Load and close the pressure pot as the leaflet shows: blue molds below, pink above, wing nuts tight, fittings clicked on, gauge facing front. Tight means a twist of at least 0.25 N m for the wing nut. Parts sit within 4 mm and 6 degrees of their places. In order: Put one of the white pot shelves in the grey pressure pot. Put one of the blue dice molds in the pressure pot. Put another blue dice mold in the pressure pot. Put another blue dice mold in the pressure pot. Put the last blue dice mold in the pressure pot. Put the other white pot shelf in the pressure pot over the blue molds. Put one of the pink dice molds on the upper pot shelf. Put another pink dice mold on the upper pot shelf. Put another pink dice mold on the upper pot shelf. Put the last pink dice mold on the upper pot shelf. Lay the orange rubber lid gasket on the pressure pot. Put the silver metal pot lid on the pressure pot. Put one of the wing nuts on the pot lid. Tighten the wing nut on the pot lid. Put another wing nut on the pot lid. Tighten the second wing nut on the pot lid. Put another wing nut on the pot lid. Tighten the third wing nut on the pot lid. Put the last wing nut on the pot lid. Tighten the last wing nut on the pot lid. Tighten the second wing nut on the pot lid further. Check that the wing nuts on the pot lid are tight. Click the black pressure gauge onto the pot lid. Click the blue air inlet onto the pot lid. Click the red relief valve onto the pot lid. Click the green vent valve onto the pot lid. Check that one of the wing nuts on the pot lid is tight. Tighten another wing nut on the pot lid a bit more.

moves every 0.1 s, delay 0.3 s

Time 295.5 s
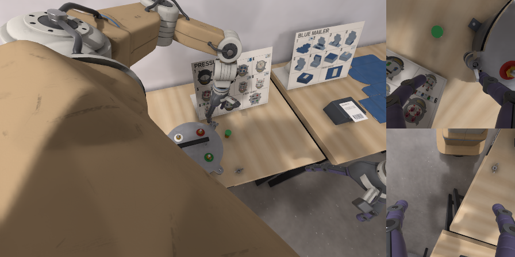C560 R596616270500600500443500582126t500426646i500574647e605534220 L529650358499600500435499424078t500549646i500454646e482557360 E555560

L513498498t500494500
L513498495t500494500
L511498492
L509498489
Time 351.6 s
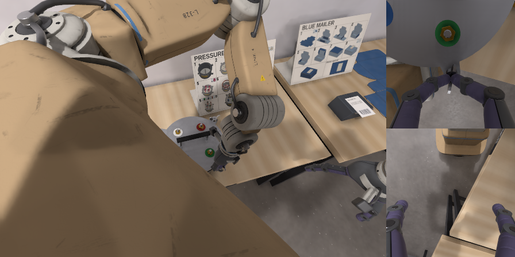C560 R596616270500600500443500582126t500426646i500574647e604534221 L529641296500600499583500556000t500509643i500492645e522538338 E555560

hold
Lt500493498
hold
hold
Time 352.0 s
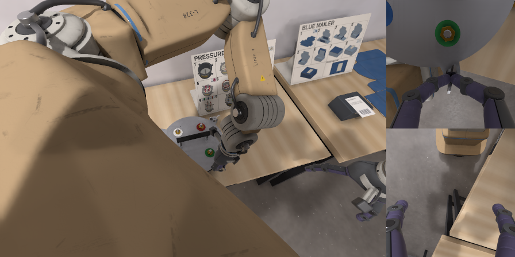C560 R596616270500600500443500582126t500426646i500574647e604534221 L529641296500600499583500556000t500508643i500493645e522539338 E555560

L499501499
hold
hold
L499499499t500493497i500510495
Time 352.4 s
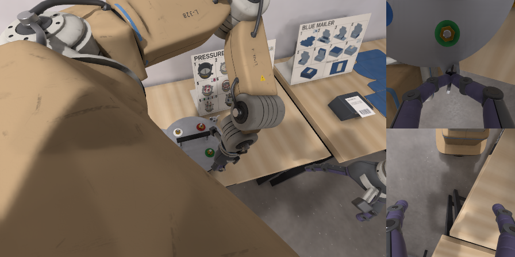C560 R596616270500600500443500582126t500426646i500574647e604534220 L529641296500600499583500556000t500508643i500494644e522538338 E555560

Li500509496
Lt500492497
hold
hold
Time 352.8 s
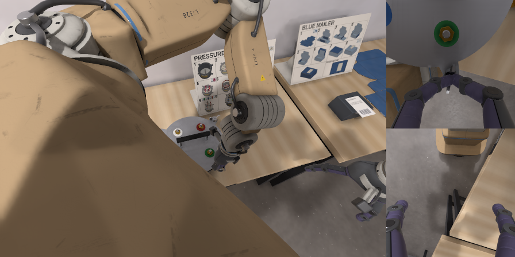C560 R595616270500600500443500582126t500426646i500574647e604534220 L529641296501600500583500556000t500508644i500499642e522538338 E555560

hold
Lt500505502i500496504
hold
Lt500504502i500497504
Lt500497499i500500501
Lt500491497i500507497
Lt500487495i500512493
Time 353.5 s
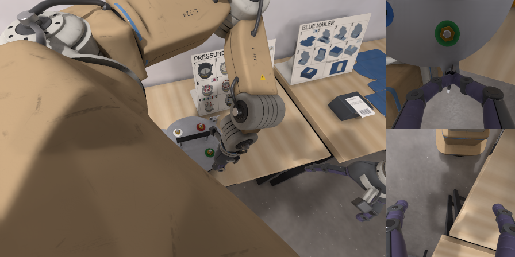C560 R595616270500600500443500582126t500426646i500574647e604534220 L529641296501600499583500556000t500510645i500499644e522538338 E555560

hold
hold
hold
hold
hold
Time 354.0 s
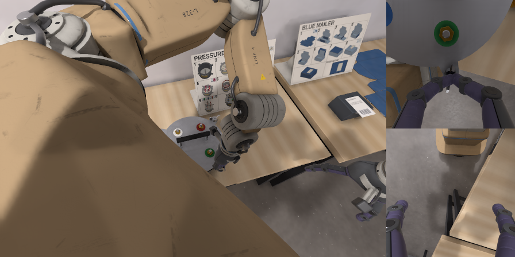C560 R595616270500600500443500582126t500426646i500574647e604534220 L529641296501600499582500557000t500508645i500500643e522538338 E555560

hold
hold
hold
hold
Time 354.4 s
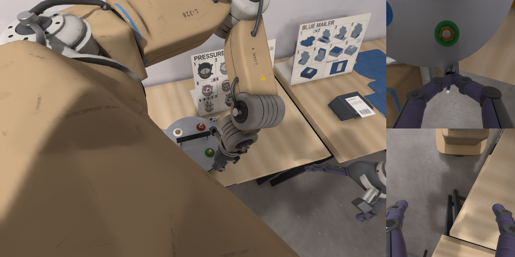C560 R595616270500600500443500582126t500426646i500574647e604534220 L529641296501600499582500557000t500508645i500500643e522538338 E555560

hold
hold
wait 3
Li500511495
hold
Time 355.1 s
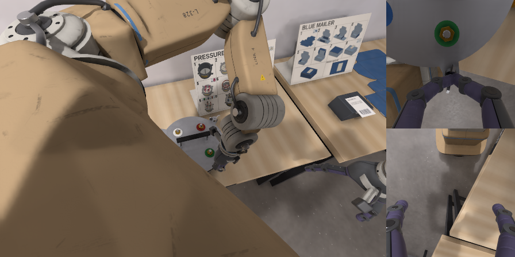C560 R595616270500600500443500582126t500426646i500574647e604534220 L529641296501600499582500557000t500508645i500500643e522538338 E555560

hold
hold
hold
hold
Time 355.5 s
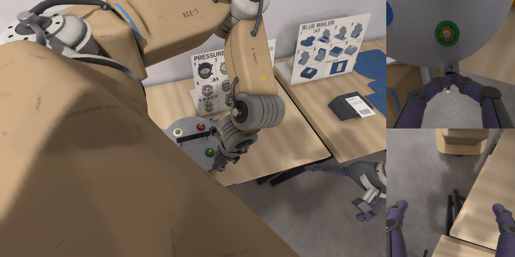C560 R595616270500600500443500582126t500426646i500574647e604534220 L529641296501600499582500557000t500508645i500500643e522538338 E555560

hold
hold
hold
hold
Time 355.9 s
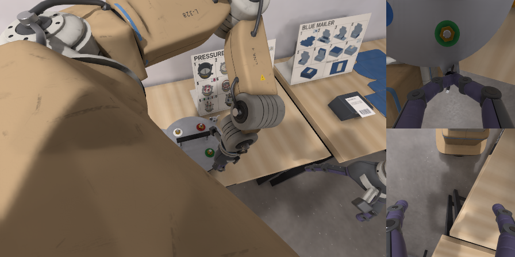C560 R595616270500600500443500582126t500426646i500574647e604534220 L529641296501600499582500557000t500508645i500501643e522538338 E555560

hold
hold
hold
hold
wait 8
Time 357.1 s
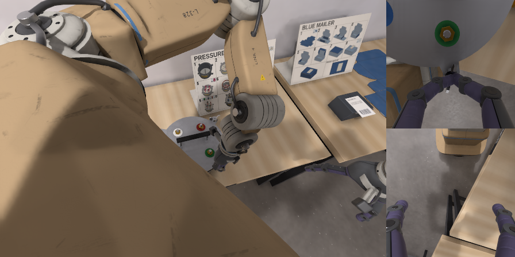C560 R595616270500600500443500582126t500426646i500574647e604534220 L529641296501600499582500557000t500508645i500501643e522538338 E555560

hold
hold
hold
hold
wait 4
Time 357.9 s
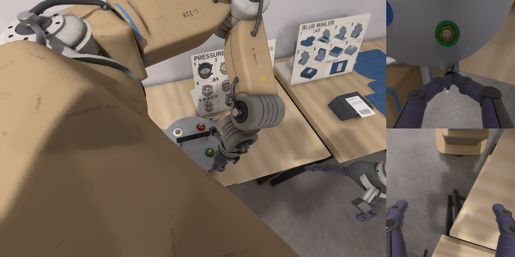C560 R595616270500600500443500582126t500426646i500574647e604534220 L529641296501600499582500557000t500508645i500501643e522538338 E555560

hold
hold
hold
hold
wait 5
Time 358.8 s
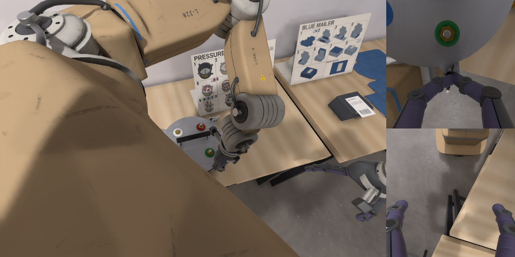C560 R595616270500600500443500582126t500426646i500574647e604534220 L529641296501600499582500557000t500508645i500501643e522538338 E555560

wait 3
Lt500492496i500507497
Lt500508500i500488503
Lt500529502i500464505
Lt500535501i500455504
Lt500531500i500453503
Lt500515499i500465500
Lt500505499i500489499
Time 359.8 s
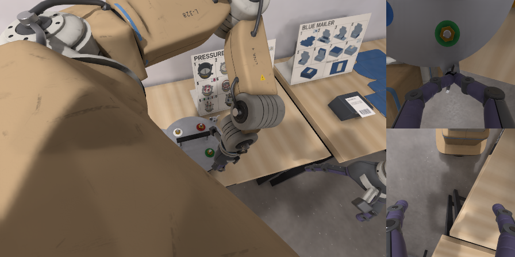C560 R595616270500600500443500582126t500426646i500574647e604534220 L529641296501600499582500557018t500525647i500490643e522538338 E555560

Li500501500
hold
L499497499
hold
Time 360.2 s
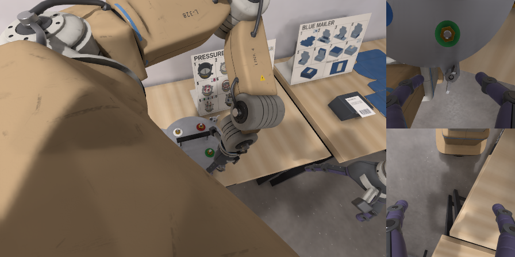C560 R595616270500600500443500582126t500426646i500574647e604534220 L529641296500600499582500557080t500546646i500450646e522538338 E555560

L499497499
L500497499
L500497500
L501498501
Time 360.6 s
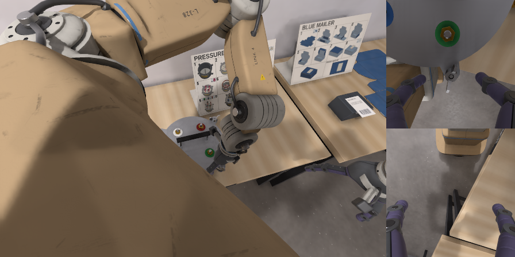C560 R595616270500600500443500582126t500426646i500574647e604534220 L529641296500600499582500557076t500546646i500454647e522538338 E555560

L504498504
L507498506
L509499508
L509499509
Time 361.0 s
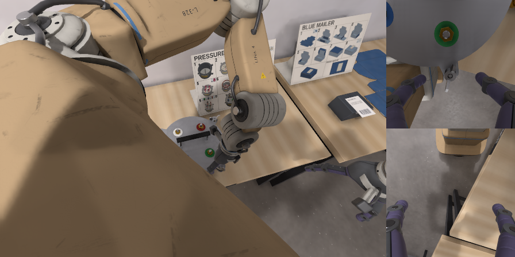C560 R595616270500600500443500582126t500426646i500574647e604534220 L530640297500600499583500557076t500546646i500454647e522537338 E555560

L506499509
L502499509
L500499509
L501499509
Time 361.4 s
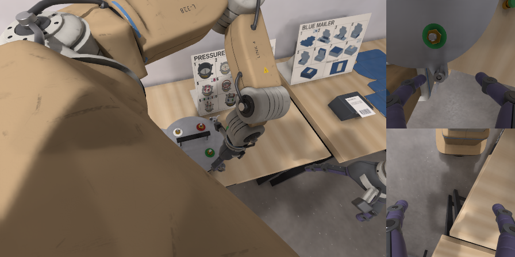C560 R595616270500600500443500582126t500426646i500574647e604534220 L533640300500600499582500557076t500546646i500454647e520536340 E555560

L503499509
L505499507
L508499506
L510499504
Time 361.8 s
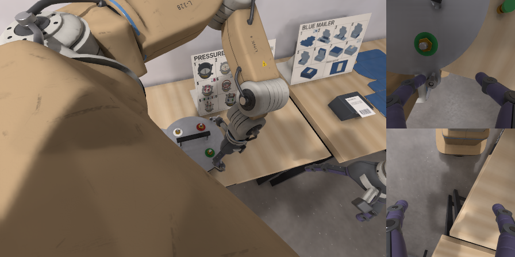C560 R595616270500600500443500582126t500426646i500574647e604534220 L534640305500600499582500557076t500546646i500454647e518536343 E555560

L510499501i500503500
L511499497i500506500
L511499494i500507500
L509498491i500507500
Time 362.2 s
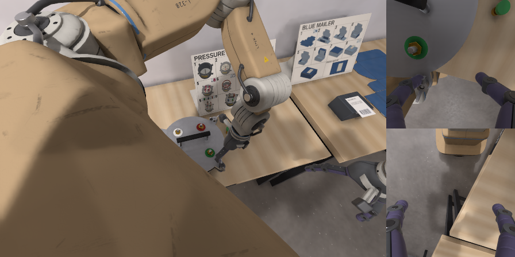C560 R596616270500600500443500582126t500426646i500574647e605534220 L537640307500600499583500556080t500546646i500450647e518536343 E555560

L508498489i500507500
L506498487
L503498486500499499500i500506500
L499499486
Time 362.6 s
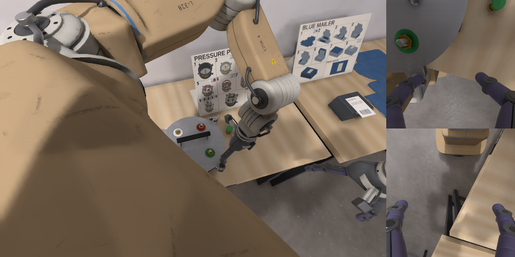C560 R596616270500600500443500582126t500426646i500574647e605534220 L542640306500600500583500556077t500546646i500452647e520536340 E555560

L497499486
L494499487i500499500
L491500488i500497500
L489500490i500494500
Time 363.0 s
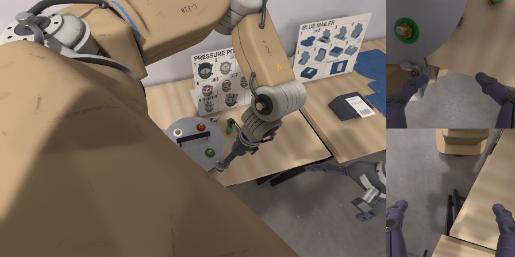C560 R595616270500600500443500582126t500426646i500574647e604534220 L542640302500600500583500556071t500546646i500459646e522537337 E555560

L488500492i500491501e501499499
L487500495i500488501e499500501
L487501499i500486501e497501504
L487501503i500482500e495503506
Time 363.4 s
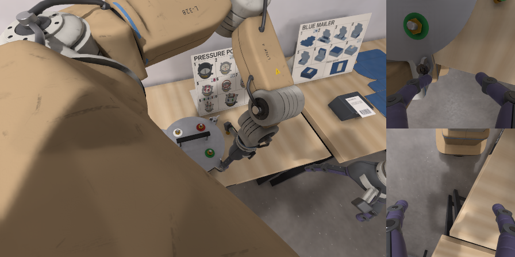C560 R595616270500600500443500582126t500426646i500574647e604534220 L539640299501600500583500556066t500546646i500464646e522537337 E555560

L487501506e493502509
L490501508i500480500
L492501510i500479500
L495501511i500477500
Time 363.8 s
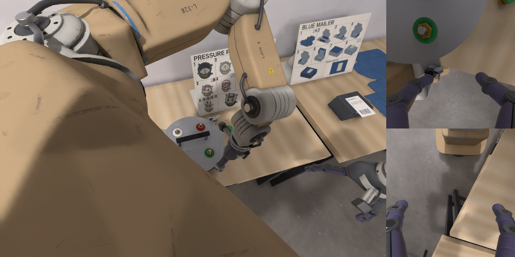C560 R595616270500600500443500582126t500426646i500574647e604534220 L535640300501600500582499557065t500546646i500465646e520536340 E555560

L499501510i500480500
L505499508i500501500
L508498506i500509500
L510498503i500510500
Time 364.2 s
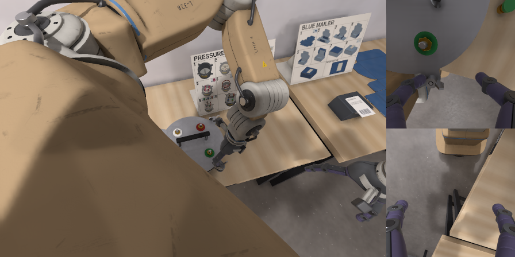C560 R595616270500600500443500582126t500426646i500574647e604534220 L534641305500600499582500557084t500546646i500446646e518536343 E555560

L510499500i500507500
L509499497
L509498495
L508498493
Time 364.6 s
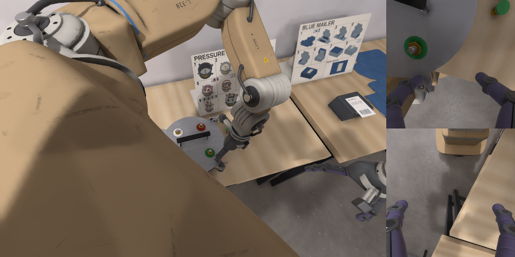C560 R595616270500600500443500582126t500426646i500574647e604534220 L538640307500600500583500556078t500546646i500452646e518536343 E555560

L507499491
L505499488
L503499486
L501499485
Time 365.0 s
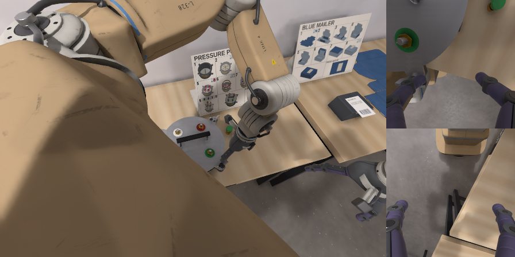C560 R595616270500600500443500582126t500426646i500574647e604534220 L541640306500600500583500556076t500546646i500454646e520536341 E555560

L497499486
L493500487
L491500489i500497501
L490500490i500494501
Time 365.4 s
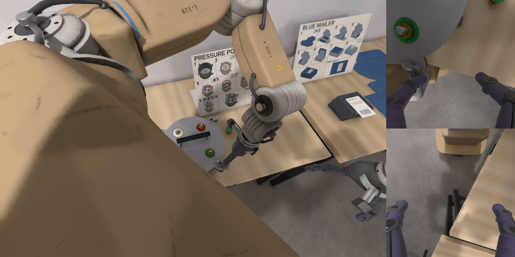C560 R596616270500600500443500582126t500426646i500574647e604534220 L543640302500600500583500556073t500546646i500456646e522537337 E555560

L489501492i500491501
L488501495i500487501
L487501498i500484500
L487501501i500481500
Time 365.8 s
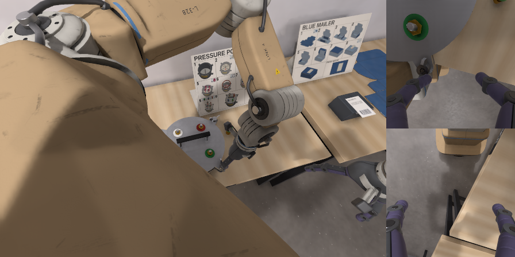C560 R595616269500600500443500582126t500426646i500574647e604534220 L540640299500600500583500556066t500546646i500464646e522537337 E555560

L487501505i500478500
L489501509i500476500e495497506
L492501510i500475499e494497507
L493501509i500475499
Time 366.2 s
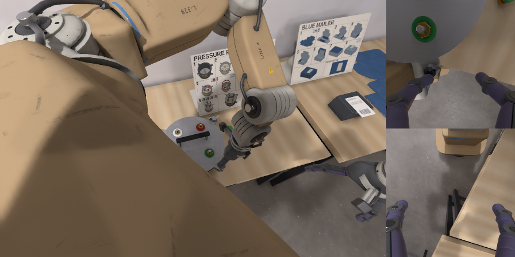C560 R595616270500600500443500582126t500426646i500574647e604534220 L535640300501600500582499557064t500547646i500466646e520537340 E555560

L496501507i500475498
L500500505i500501500
Li500512501
Li500514501
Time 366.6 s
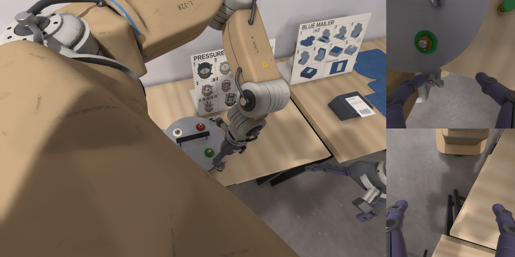C560 R595616270500600500443500582126t500426646i500574647e604535220 L534641304500600499582500557087t500547646i500443646e518537342 E555560

hold
hold
Li500502500
hold
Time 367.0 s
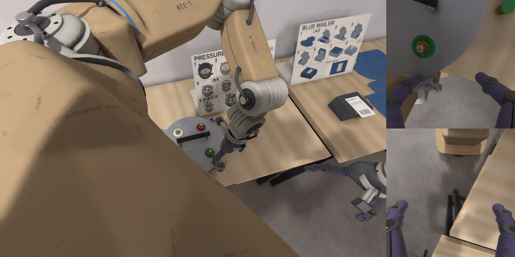C560 R595616270500600500443500582126t500426646i500574647e604534220 L534641305501600500583500556078t500546646i500451646e518536343 E555560

R499498499
R499493499e499495501 L500493500e495503504
R499485498e499486501 L500485500e491504508
R499477498e499479501 L499478499e490500508
R499474499e499476501 L498474499e491495506
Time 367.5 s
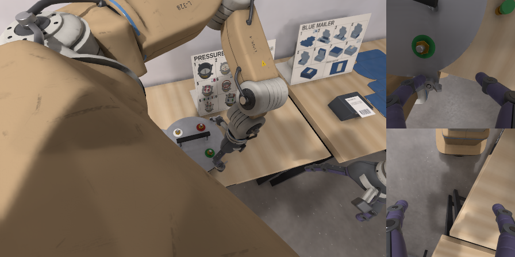C560 R595616270500600500443500582126t500426646i500574647e604534220 L535640305501600500583500556076t500546646i500454646e517537343 E555560

R499472499e499476501 L498472499e492493505
R499476498e499479501 L499476499e494494503
R499480498e499482501 L500481499e495496501
R499485499e499484502 L500485499e495498500
